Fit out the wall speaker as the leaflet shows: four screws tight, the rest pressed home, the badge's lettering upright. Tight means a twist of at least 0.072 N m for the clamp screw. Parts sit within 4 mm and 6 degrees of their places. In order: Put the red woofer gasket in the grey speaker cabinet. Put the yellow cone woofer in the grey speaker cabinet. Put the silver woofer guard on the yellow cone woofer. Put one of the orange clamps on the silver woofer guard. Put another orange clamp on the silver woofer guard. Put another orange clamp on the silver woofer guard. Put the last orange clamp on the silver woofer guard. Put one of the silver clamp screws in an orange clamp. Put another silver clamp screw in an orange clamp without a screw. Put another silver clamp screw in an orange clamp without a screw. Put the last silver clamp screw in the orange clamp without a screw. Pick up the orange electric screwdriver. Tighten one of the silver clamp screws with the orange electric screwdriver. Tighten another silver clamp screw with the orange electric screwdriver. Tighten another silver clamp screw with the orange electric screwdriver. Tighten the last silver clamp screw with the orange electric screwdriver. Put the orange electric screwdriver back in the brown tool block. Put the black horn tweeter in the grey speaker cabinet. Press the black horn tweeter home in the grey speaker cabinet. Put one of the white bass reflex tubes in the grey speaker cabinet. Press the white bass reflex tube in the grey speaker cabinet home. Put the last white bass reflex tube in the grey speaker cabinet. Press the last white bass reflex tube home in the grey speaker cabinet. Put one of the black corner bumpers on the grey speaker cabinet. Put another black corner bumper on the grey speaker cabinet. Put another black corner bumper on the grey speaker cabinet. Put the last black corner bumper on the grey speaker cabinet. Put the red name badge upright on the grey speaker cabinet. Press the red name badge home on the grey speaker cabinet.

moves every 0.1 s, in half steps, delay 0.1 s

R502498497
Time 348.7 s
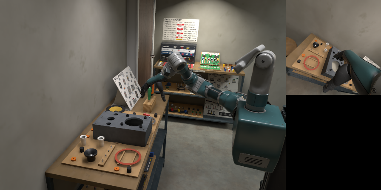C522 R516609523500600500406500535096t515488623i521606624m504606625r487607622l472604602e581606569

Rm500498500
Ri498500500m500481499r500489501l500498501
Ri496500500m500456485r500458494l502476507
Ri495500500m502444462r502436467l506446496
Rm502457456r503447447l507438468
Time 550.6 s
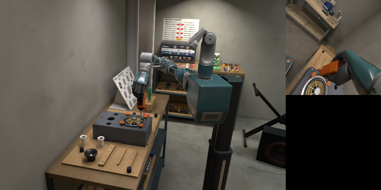C522 R502621559492600500477498403036t514521625i521571625m503573625r487571620l472569609e543599651

hold
hold
R502502497
R502504497
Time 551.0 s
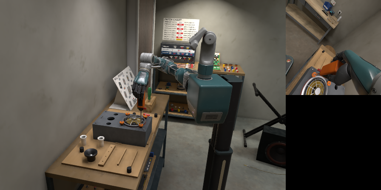C522 R502621559492600500477498403036t514521625i521571625m503573625r487571620l472569609e543599651

R502508497
R505508497
hold
Rt501533489i499484496m501490497r502494499
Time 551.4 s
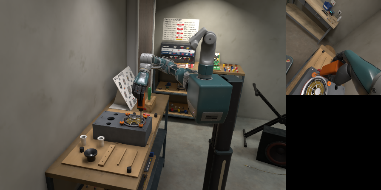C522 R502622558491600500477498403036t513521625i521571625m503573625r487571620l472569609e544600652

R501508498
hold
R503508500
hold
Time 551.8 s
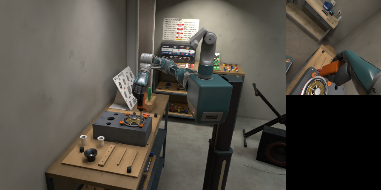C522 R502622558491600500477498403036t513520624i521571625m504573625r488572620l472569609e544600652

hold
Rt503533490
R503510500
hold
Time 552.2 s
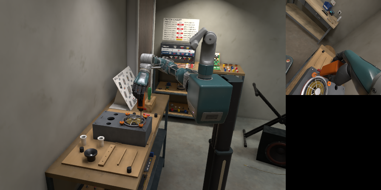C522 R502622559491600500477498403036t513520624i521571625m504573625r488572620l472569609e544600652

hold
hold
hold
hold
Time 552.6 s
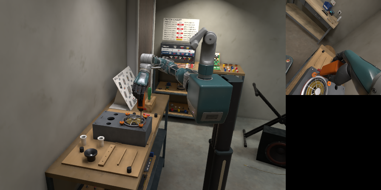C522 R502622559491600500477498403036t514520625i521571625m504573625r488571620l472569609e544600652

hold
R502510497
hold
Rt503533489m500490497r501494499
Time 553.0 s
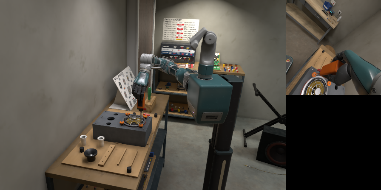C522 R502623559491600500477498403036t514520625i521571625m504573625r488571620l472569609e544600652

R503508500
hold
hold
R504508498
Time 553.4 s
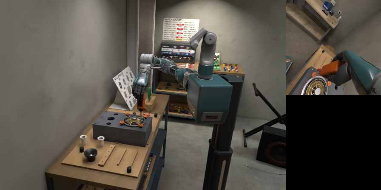C522 R502623559491600500477498403036t515521624i521571625m504572625r488571620l472569609e544600652

hold
R504510498
hold
hold
